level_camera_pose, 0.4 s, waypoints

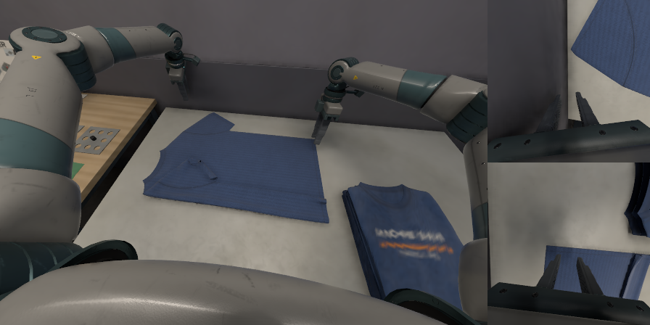R 310 503 492, -3 98 -19, -14 -19 -97, 40. L -287 456 747, -11 96 25, 1 25 -97, 36. Base. Camera 567, 0 81 59, 100 0 0
R577626373497598481486481403040 L428614437489596525501525403036 B500500500

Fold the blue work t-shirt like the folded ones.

R577626373497598481485481403040 L428613424490597524504524403036
